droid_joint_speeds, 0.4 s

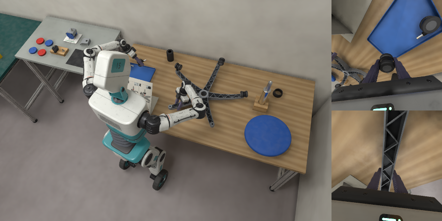R joints 73 36 -98 83 99 -74 78, 424 -155 49, -28 19 -94, -56 -83 0, 38. L joints 95 47 -120 64 -49 55 -22, 596 300 144, 17 -41 -90, 43 85 -31, 49. Torso joints 365. Base. Camera -418 -763 1806, 38 33 -87, 53 -84 -9

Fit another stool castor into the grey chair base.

[0.00, -0.16, 0.00, -0.17, 0.04, 0.12, 0.34, 1.00, 0.00, -0.07, 0.01, 0.01, 0.21, 0.01, 0.61, 0.69, 0.003, 0.000, 0.000, 0.000]
